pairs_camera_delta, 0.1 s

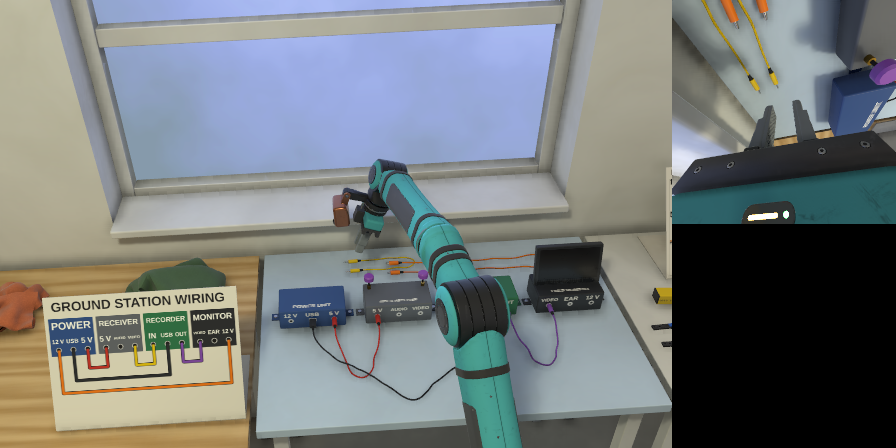R 64 55 1849, -30 77 56, 3 59 -80, 25. Camera 1253, -3 -80 -59

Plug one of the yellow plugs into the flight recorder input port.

position x=-3 y=+36 z=+27 rotation rx=-0.2 ry=-2.2 rz=-1.1
